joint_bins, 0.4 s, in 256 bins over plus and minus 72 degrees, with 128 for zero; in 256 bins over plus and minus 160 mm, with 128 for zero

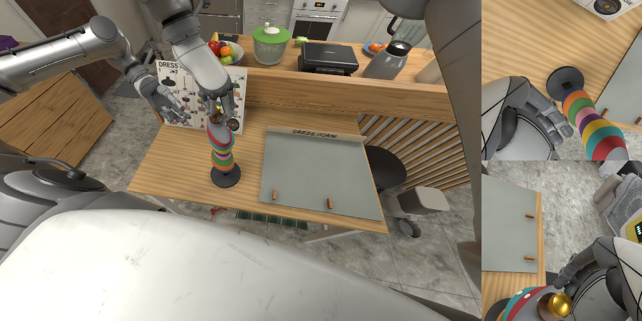R joints 119 8 -75 90 131 -102 -140, 408 189 375, 8 18 -98, -40 -89 -20, 45, tips 14 20 134, 25 81 136, 6 81 135, -11 44 71. L joints 22 88 -18 116 137 -81 99, 431 315 300, -35 -93 -10, -7 -8 99, 27, tips 14 -24 135, 25 -68 137, 7 -66 137, -11 -43 72. Torso joints 813. Base. Camera 119 26 656, 49 16 -86, 31 -95 0

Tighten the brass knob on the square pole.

126 128 131 138 112 122 93 112 128 128 128 128 128 128 128 128 128 128 128 128 128 128 128 128 128 128 128 66 128 128 128 128 128 128 128 128 128 128 128 128 128 128 128 128
